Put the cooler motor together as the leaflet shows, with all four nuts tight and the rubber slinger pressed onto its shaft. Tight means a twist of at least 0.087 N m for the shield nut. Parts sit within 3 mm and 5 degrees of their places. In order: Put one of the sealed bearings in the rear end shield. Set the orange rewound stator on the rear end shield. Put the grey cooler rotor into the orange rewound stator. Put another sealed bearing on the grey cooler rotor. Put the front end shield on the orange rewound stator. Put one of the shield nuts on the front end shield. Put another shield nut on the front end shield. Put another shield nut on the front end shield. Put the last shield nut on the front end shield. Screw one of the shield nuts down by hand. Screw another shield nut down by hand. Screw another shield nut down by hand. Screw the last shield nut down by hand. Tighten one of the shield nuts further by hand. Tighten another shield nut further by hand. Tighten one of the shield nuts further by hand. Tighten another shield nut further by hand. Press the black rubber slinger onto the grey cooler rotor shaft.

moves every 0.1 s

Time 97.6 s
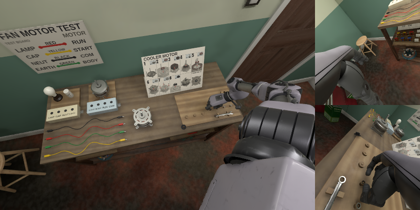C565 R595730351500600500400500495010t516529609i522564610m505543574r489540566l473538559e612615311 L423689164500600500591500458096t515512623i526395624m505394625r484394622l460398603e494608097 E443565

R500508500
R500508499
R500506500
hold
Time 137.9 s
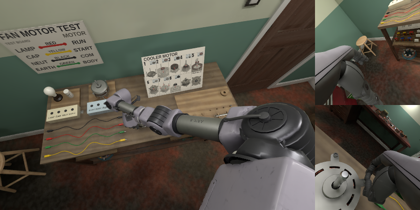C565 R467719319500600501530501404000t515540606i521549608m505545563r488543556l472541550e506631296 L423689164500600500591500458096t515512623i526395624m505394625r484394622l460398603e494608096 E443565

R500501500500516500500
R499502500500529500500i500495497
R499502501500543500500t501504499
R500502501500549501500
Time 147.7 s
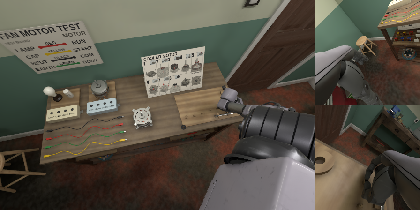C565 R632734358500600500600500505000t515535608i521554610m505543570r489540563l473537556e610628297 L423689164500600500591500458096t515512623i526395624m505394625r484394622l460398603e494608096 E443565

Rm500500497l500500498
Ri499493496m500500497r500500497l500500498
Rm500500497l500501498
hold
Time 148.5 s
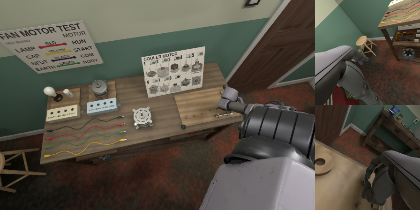C565 R632731358500600500600500505000t515535608i521554610m505543564r488541557l473539552e612626297 L423689164500600500591500458096t515512623i526395624m505394625r484394622l460398603e494608096 E443565

R495492500500490500500t501504498i500495497
R485495499500471500500t501503499i500497498m500501500r500501500
R472497497500458500500i500496498m500500502r500500501l500500501
R460496495500453500500t501504498
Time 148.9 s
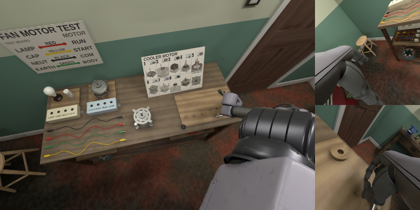C565 R623729357500600500588500547000t515535608i521554610m505544564r488542557l472539552e618622292 L423689164500600500591500458096t515512623i526395624m505394625r484394622l460398603e494608097 E443565

R450495496500452500500i500495497m500500501
R446495496500452501500t501505498m500500499r500501499l500501499
R445495496500454501500t501506497i500494496m500501498
R445494496500455501500t501507497
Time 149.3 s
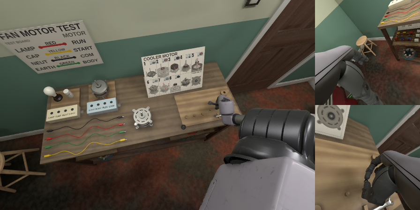C565 R601726356501600499538500592000t515535608i521554610m505545563r488543557l472540551e622620286 L423689164500600500591500458096t515512623i526395624m505394625r484394622l460398603e494608097 E443565

R443494496500455501500
R443494496500457501500r500500499
R444494496500459501500
R445495497500460501500
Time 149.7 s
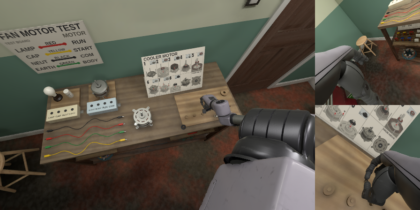C565 R577724354501600500477501597000t515535608i521554610m505545563r488543556l472540551e622620285 L423689164500600500591500458096t515512623i526395624m505394625r484394622l460398603e494608097 E443565

R451495498500464501500
R457495499500469501500
R464495499500473501500
R469496498500477501500
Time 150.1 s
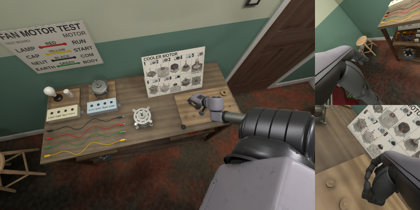C565 R560722353500600500438500579000t515535608i521554610m505545563r488543556l472540551e619624287 L423689164500600500591500458096t515512623i526395624m505394625r484394622l460398603e494608097 E443565

R471496498500478500500
R470496497500478500500t501506497
R469496498500477500500
R467496498500475500500t501507497
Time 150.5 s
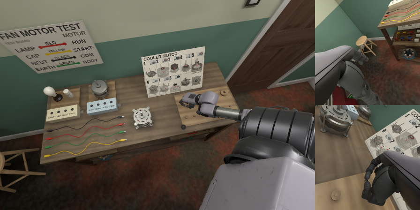C565 R547721352500600500416500554000t515535608i521554610m505545563r488543556l472540551e615626291 L423689164500600500591500458096t515512623i526395624m505394625r484394622l460398603e494608097 E443565

R463496498499472499500
R460495497499470499500
R454494496499466500500
R449494496499462500500
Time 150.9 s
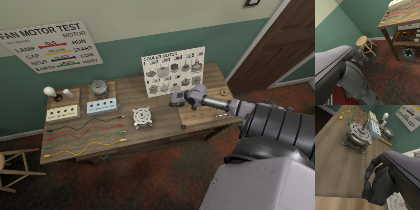C565 R529719351501600500401501510000t515535608i521554610m505545563r488543556l472540551e606630300 L423689164500600500591500458096t515512623i526395624m505394625r484394622l460398603e494608097 E443565

R444494496499458500500
R444493496500456500500
R444493496500454500500
R446494497499454499500
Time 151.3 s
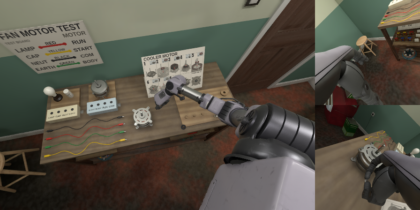C565 R505716349499600501415500448000t515535608i521554610m505545563r488543556l472540551e579641306 L423689164500600500591500458096t515512623i526395624m505394625r484394622l460398603e494608097 E443565

R448495497499453499500
R452495497499452499500
R464495497500457498500
R477496497500464498500
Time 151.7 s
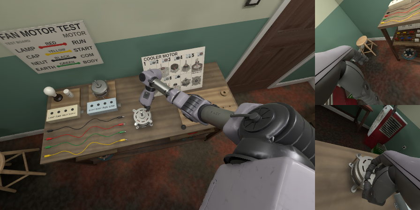C565 R487714348498600500464500407000t515535608i521554610m505545563r488543556l472540551e540639311 L422689164500600500591500458096t515512623i526395624m505394625r484394622l460398603e494608097 E443565

R491498498500477498500
R498500499
Rt502506497i500495497
R501500499500500499500t501504498i500497498
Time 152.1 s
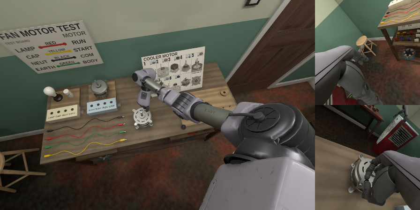C565 R485714348500600500477500403000t515535608i521554610m505545563r488543556l472540551e530635312 L423689164500600500591500458096t515512623i526395624m505394625r484394622l460398603e494608097 E443565

R500500499t501503498i500497499m500499502r500500502l500499501
R501502501r500499503l500499502
R503504503m500499503
R504506504i500497498
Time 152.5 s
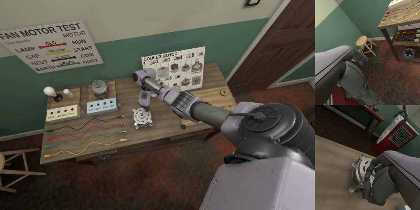C565 R486715348500600500477500403000t515535608i521554611m505544566r488542558l472539553e529635313 L423689164500600500591500458096t515512623i526395624m505394625r484394622l460398603e494608097 E443565

R502506502
R500504500
hold
R500501500
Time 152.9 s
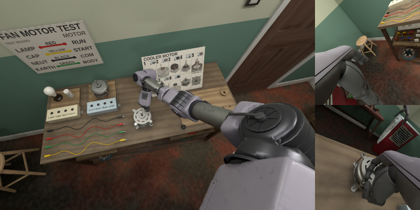C565 R486716349500600500477500403000t515535608i521554610m505544566r488542558l472539553e528634314 L423689164500600500591500458096t515512623i526395624m505394625r484394622l460398603e494608097 E443565

hold
hold
hold
R500501499
R500502499
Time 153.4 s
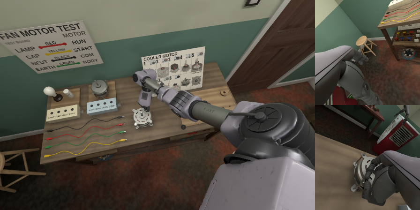C565 R486717348500600500477500403000t515535608i521554610m505544566r488542558l472539553e528633314 L423689164500600500591500458096t515512623i526395624m505394625r484394622l460398603e494608097 E443565

R499503499
R498502500
R499502500
R500501499
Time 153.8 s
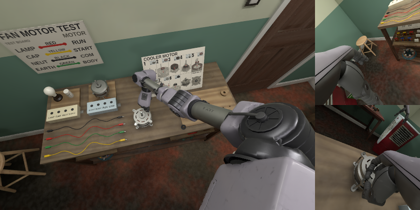C565 R486718348500600500477500403000t515535608i521554610m505544566r488542558l472539553e526633314 L423689164500600500591500458096t515512623i526395624m505394625r484394622l460398603e494608097 E443565

R500501499
R499502499
hold
R500501500
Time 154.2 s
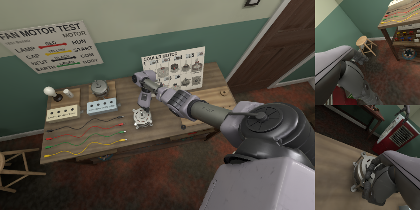C565 R486718348500600500477500403000t515535608i521554610m505544566r488542558l472539553e526632314 L423689164500600500591500458096t515512623i526395624m505394625r484394622l460398603e494608097 E443565

hold
R501501501
hold
R500501501
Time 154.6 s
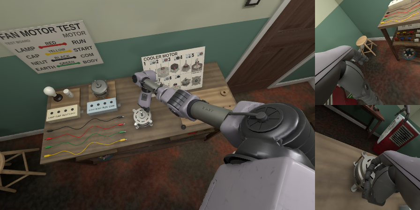C565 R486719348500600500477500403000t515535608i521554610m505544566r488542558l472539553e526632314 L423689164500600500591500458096t515512623i526395624m505394625r484394622l460398603e494608097 E443565

hold
R500501500i500496497r500500501l500500501
R500501500500505500500i500495497
R500501501500511500500t501504499i500494497m500500499r500500499l500500499
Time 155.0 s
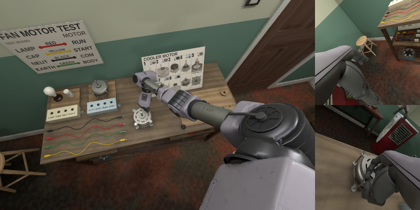C565 R486719348500600500473500404000t515535608i522554610m505544566r488542559l472539554e526633314 L423689164500600500591500458096t515512623i526395624m505394625r484394622l460398603e494608097 E443565

R500501501500514500500m500501498r500501498
R500501501500517500500t501505498i499493496l500501498
R500501502500531500500t501506498m500501498r500501498l500501498
R500502503501546500500
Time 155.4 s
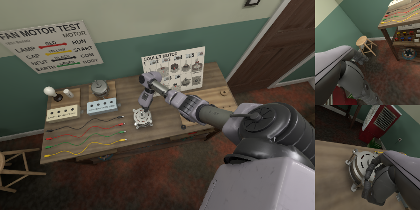C565 R486719348501600500440501420000t516535608i522555610m505545564r488543557l472540551e538639311 L423689164500600500591500458096t515512623i526395624m505394625r484394622l460398603e494608097 E443565

R500501503501553500500
R501501503500555501500m500500499
R501501503500555501500
R502501503500553501500
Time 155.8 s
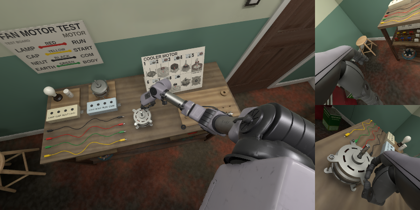C565 R486719349502600500401502487000t516535608i522554610m505545563r488543556l472540551e559647300 L423689164500600500591500458096t515512623i526395624m505394625r484394622l460398603e494608096 E443565

R502501503501555501500
R502501502501554501500
R502501502501553501500
R502501502501553500500
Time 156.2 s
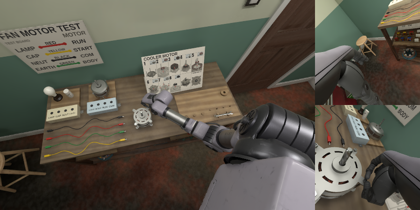C565 R487719350500600499421501561000t516535608i521554610m505545563r488543556l472540551e563652283 L423689164500600500591500458096t515512623i526395624m505394625r484394622l460398603e494608097 E443565

R502501501501553500500
R502500500501554499500
R502500500501554499500
R502501500501555499500
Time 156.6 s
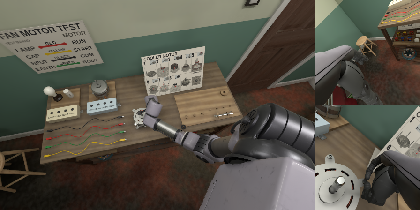C565 R488719350500600498486501599000t515534609i521553609m505545563r488543556l472540551e552653273 L423689164500600500591500458096t515512623i526395624m505394625r484394622l460398603e494608097 E443565

R501501500501554499500
R501500500501555499500
R501500499501554499500
R500500499501556499500t504508496i500496498
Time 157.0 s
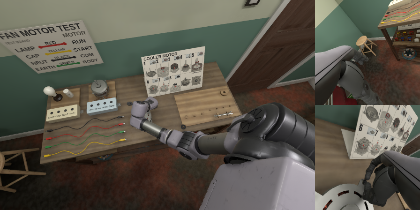C565 R489719349499600500561501579000t513534609i521552608m505545563r488543556l472540551e535650276 L423689164500600500591500458096t515512623i526395624m505394625r484394622l460398603e494608097 E443565

R499500500500555499500
R499499500500552499500
R499498501500534499500t504507498i500495498
R500498502500514499500
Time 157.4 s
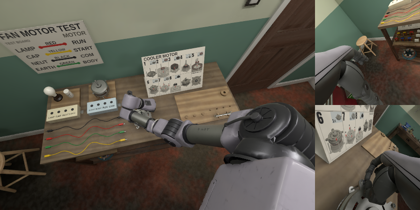C565 R488719348499600501595501530000t514539607i521549608m505545563r488543556l472540551e519642287 L423689164500600500591500458096t515512623i526395624m505394625r484394622l460398603e494608097 E443565

Rt502505499
R499499501t502505499i500496498
hold
Rt502501499i500500499m500499502r500499502l500499501
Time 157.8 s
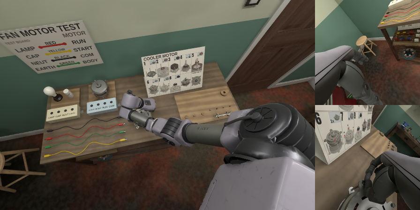C565 R488719348500600501596500529000t514540607i521549608m505545563r488543556l472540551e518642288 L423689164500600500591500458096t515512623i526395624m505394625r484394622l460398603e494608097 E443565

Rt502496501i501507501m500499506r500498506l501498505
Rt501491502i501513502m500497509r500499507l500499506
Rt501490502m500499508r500499506l500500506
Rt502490502i501507501m500500506r500499505l500499504
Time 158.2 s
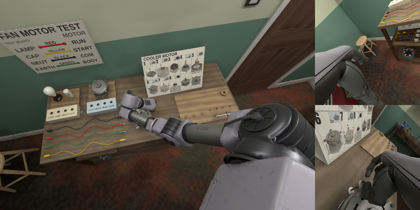C565 R489719348500600500596500529003t514533608i522561610m505543572r489541564l473539557e518642288 L423689164500600500591500458096t515512623i526395624m505394625r484394622l460398603e494608097 E443565

Rt502492501l500499503
Rt503495501
hold
R500497500t500501500
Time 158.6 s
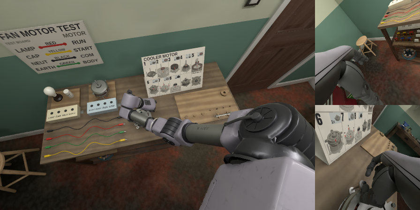C565 R488719348500600500596500529010t516527609i522562610m505543574r489540566l473538560e518642288 L423689164500600500591500458096t515512623i526395624m505394625r484394622l460398603e494608096 E443565

R500493499t499503500
R500488500
R500486500
R500484500
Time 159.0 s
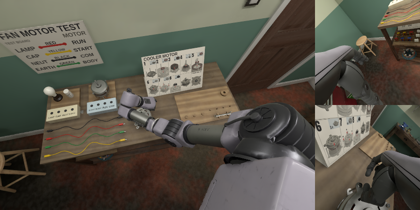C565 R488714348500600500596500529007t515530609i522562610m505543574r489540566l473538560e520643287 L423689164500600500591500458096t515512623i526395624m505394625r484394622l460398603e494608097 E443565

R499484500
R499490500
R500496500
hold
hold
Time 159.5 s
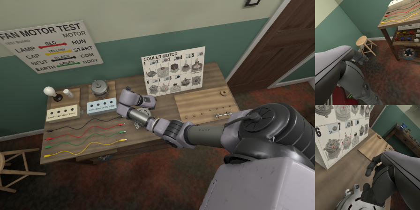C565 R488710348500600500596500529007t515530609i522562610m505543574r489540566l473538560e521643286 L423689164500600500591500458096t515512623i526395624m505394625r484394622l460398603e494608096 E443565

R500491500
R500483500
R500486500
hold
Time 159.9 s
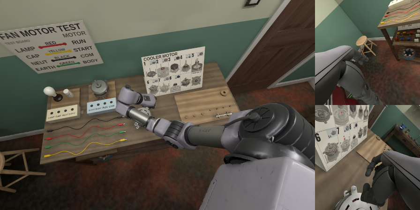C565 R488705348499600500596500529007t515530609i522562610m505543574r489540566l473538560e522644285 L423689164500600500591500458096t515512623i526395624m505394625r484394622l460398603e494608096 E443565

R500500500
hold
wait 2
B503502505
B510508518
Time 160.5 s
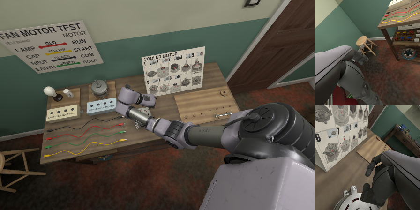C565 R488705348500600500596500529007t515530609i522562610m505543574r489540566l473538560e521644285 L423689164500600500591500458096t515512623i526395624m505394625r484394622l460398603e494608096 E443565

B519515536
B527521551
B531525560
B531525560
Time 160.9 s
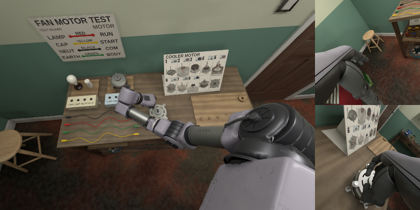C565 R480707347500600500595500532007t515530609i522562610m505543574r489540566l473538560e516645285 L420691160500600500592500460096t515512623i526395624m505394625r484394622l460398603e493609095 E443565

B527522553
B521516540
B511508522
hold
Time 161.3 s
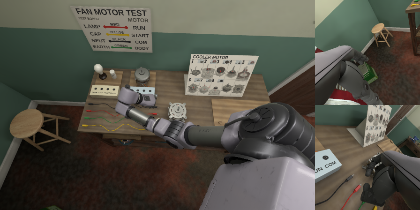C565 R487707349500600500595500530007t515530609i522562610m505543574r489540566l473538560e522645286 L423691164500600500591500458096t515512623i526395624m505394625r484394622l460398603e495609097 E443565

hold
hold
hold
hold
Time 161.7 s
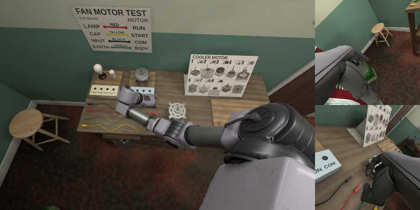C565 R488704349500600500595500530007t515530609i522562610m505543574r489540566l473538560e522643286 L424688164500600500591500458096t515512623i526395624m505394625r484394622l460398603e495607097 E443565

hold
R502500500500488500500
R503501501500474500500
R508503500500462500500
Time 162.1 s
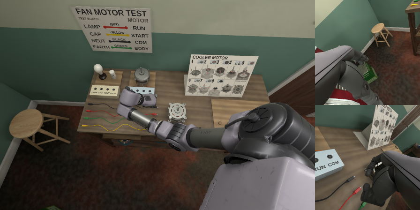C565 R488704349500600500588500547007t515530609i522562610m505543574r489540566l473538560e525645283 L424688164500600500591500458096t515512623i526395624m505394625r484394622l460398603e495607097 E443565

R510503502500456500500
R513503503500454500500
R514503503501453500500
R514503503501453501500
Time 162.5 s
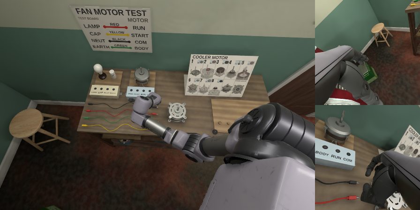C565 R493706350500600499541500591007t515530609i522562610m505543574r489540566l473538560e544652274 L424688164500600500591500458096t515512623i526395624m505394625r484394622l460398603e495607097 E443565

R515504503500453501500
R516504504500452501500
R517503504500452501500
R517503504500453501500
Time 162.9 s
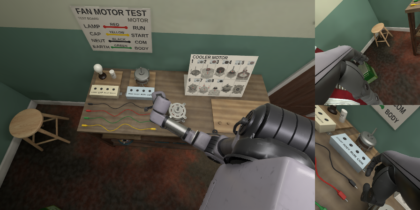C565 R499707352501600499473501596007t515530609i522562610m505543574r489540566l473538560e567652274 L424688164500600500591500458096t515512623i526395624m505394625r484394622l460398603e495607097 E443565

R516504504500453501500
R515504504500454501500
R515503504499455501500
R515503504499458501500
